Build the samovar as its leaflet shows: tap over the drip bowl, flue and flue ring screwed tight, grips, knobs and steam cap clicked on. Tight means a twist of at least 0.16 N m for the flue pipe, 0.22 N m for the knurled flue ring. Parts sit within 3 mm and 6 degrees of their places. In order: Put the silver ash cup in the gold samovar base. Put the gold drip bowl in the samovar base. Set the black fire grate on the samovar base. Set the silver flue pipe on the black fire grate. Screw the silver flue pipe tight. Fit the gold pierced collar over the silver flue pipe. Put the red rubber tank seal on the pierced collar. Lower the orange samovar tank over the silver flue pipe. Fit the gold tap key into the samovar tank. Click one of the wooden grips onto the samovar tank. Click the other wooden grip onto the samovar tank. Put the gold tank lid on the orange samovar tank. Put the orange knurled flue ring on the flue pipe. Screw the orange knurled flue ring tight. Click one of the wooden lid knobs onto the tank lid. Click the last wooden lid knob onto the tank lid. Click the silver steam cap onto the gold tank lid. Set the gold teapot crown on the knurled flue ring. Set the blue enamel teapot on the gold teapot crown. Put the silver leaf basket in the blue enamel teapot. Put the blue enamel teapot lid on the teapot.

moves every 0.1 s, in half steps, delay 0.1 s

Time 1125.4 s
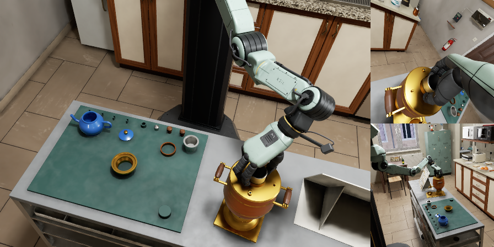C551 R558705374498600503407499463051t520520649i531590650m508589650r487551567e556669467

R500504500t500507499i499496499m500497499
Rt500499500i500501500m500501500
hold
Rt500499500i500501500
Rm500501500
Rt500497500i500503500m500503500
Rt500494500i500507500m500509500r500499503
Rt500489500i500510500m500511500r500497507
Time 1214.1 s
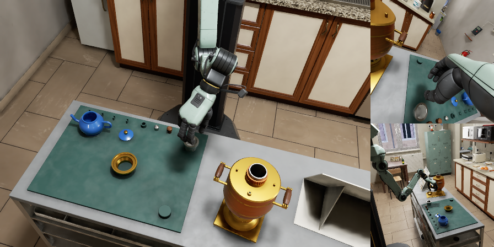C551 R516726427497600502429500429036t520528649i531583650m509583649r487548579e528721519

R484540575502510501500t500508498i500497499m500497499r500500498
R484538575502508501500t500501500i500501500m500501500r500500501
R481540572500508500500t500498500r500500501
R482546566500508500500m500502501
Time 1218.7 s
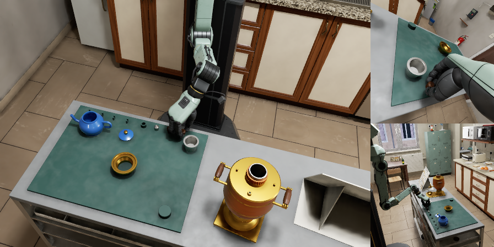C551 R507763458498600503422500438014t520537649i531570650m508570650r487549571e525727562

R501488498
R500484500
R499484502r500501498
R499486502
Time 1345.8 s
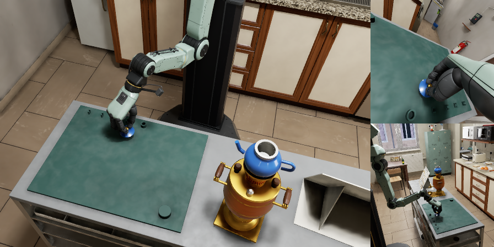C551 R452757456498600503430500429007t520537648i530563650m508562649r487551570e518726545

R500512500
R500514500
R499514502
R500508500
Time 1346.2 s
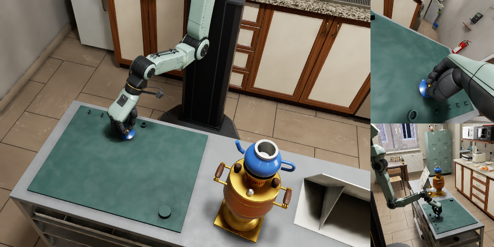C551 R452761456498600503430500429007t520537648i530563650m508562649r487551570e519727545

R500504500
hold
hold
hold
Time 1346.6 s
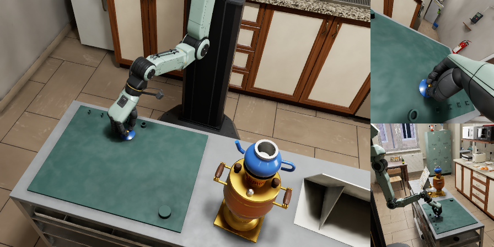C551 R452761455498600503430500429007t520537648i530563650m508562649r487551570e519727546

Rt501503499i500498499m500499499
Rt501502500r500500501
R498500499i500499500r500499502
R498502499t500502500m500500501r500499503
Rt500502500
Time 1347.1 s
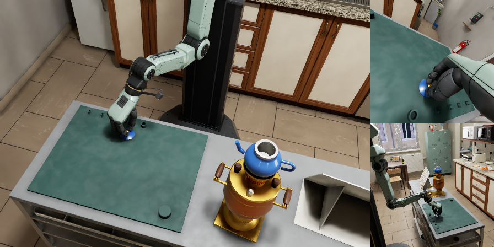C551 R451761455498600503430500429007t520537649i531563650m508562649r487550572e519727545

R499504502i499499499r500500502
R499506502t500501500r500499502
Rr500499503
R500508500i500499500m500501500
Ri501500500
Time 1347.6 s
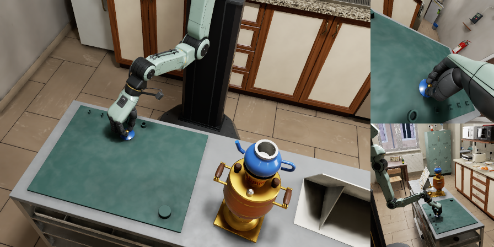C551 R451762455497600502430500429008t520536649i530564649m508562650r487549575e519727545

Rr500500501
hold
Ri499500500
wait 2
Rt500501500
Rt501500500i501500500m500499500
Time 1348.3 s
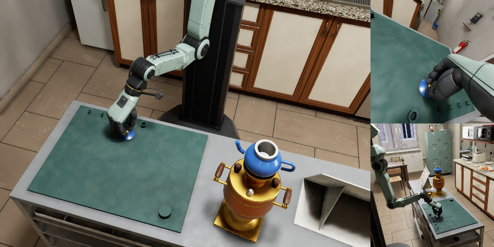C551 R451762455497600502430500429010t520535649i531564649m508562649r487549577e519727546

Rt500499500m500501500
Rt500499500i501501500
Rt500499500i500502500m500502500
Rt500498500i500503500m500503500
Rt500495499i500507500m500507500
Rt500493500i501512500m500515501r500500502
Ri500516500m500518501
R500504500t499499500m500520502r500500502
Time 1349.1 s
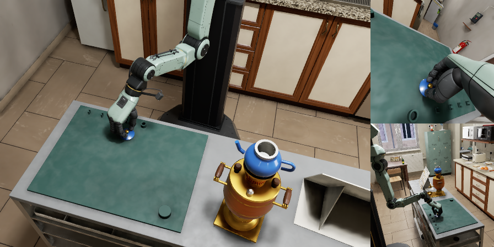C551 R451762455497600502430500429020t520530649i531571649m508568647r487549577e519727546

Rt499502500i499504501m500508501
Ri500499501m500499501r500500501
R501498503t500502500m500495501
R503498503m500496500
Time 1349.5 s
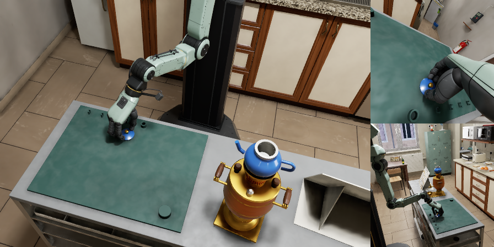C551 R451763456498600503430500429034t519529649i531581650m508584650r487549579e519727546

R505500504t500501500
R506500507t500502500
hold
hold
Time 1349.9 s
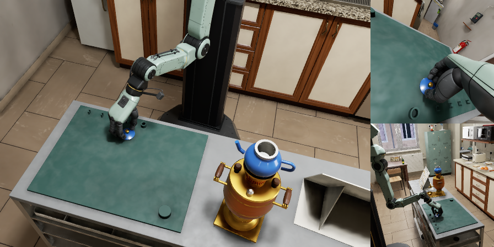C551 R452762457497600503430500429030t519531649i531580650m508580650r487549579e520727547

hold
hold
R502498501
R504498501m500499500
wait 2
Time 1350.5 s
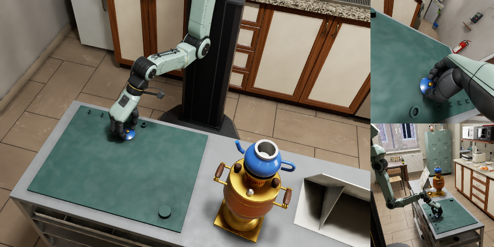C551 R453762457498600503430500429029t520532649i531580650m508580650r487549579e520727547

Rt500503500i500497500m500498500
Rt500506500i500494500m500495500
hold
Rt500506500i500494500m500495500
R500500500t500506500i500494500m500494500
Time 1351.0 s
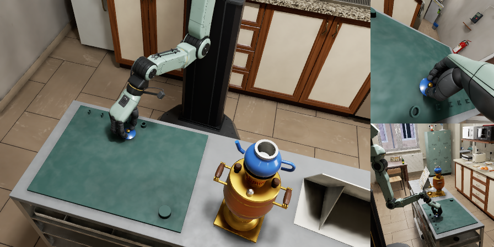C551 R453762457497600503430500429020t520537649i531575650m508576650r487549579e520727547

Rt500506500i500494500
Rt500501499i499494499m500494499
Ri499494500m500493499
Ri500494500m500493499
